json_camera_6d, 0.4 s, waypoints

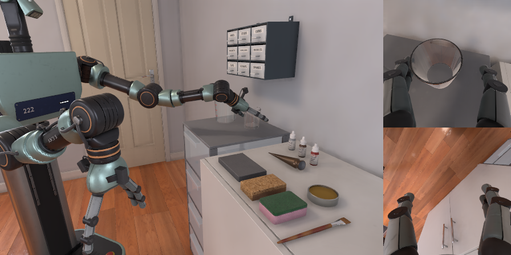R -160 198 498, 4 95 31, 45 -30 84, 126, tips 0 -75 146, 12 74 147, -12 74 147. L 292 -56 1110, 72 41 56, 51 25 -83, 126, tips 0 74 146, 12 -73 147, -12 -72 147. Camera 1248, -5 -95 -31
{"right": {"position": [-0.160, 0.198, 0.498], "rotation": [-0.894, -0.102, 0.436, 0.446, -0.297, 0.845], "gripper": 0.126, "thumb": [0.000, -0.075, 0.146], "index": [0.012, 0.074, 0.147], "middle": [-0.012, 0.074, 0.147]}, "left": {"position": [0.292, -0.056, 1.110], "rotation": [0.479, -0.877, 0.028, 0.505, 0.250, -0.826], "gripper": 0.126, "thumb": [0.000, 0.074, 0.146], "index": [0.012, -0.073, 0.147], "middle": [-0.012, -0.072, 0.147]}}

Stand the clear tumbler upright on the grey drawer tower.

{"right": {"position": [-0.160, 0.198, 0.498], "rotation": [-0.894, -0.101, 0.436, 0.446, -0.297, 0.844], "gripper": 0.126, "thumb": [0.000, -0.075, 0.146], "index": [0.012, 0.074, 0.147], "middle": [-0.012, 0.074, 0.147]}, "left": {"position": [0.292, -0.056, 1.110], "rotation": [0.479, -0.877, 0.028, 0.505, 0.249, -0.827], "gripper": 0.111, "thumb": [0.000, 0.066, 0.146], "index": [0.012, -0.062, 0.147], "middle": [-0.012, -0.063, 0.147]}}
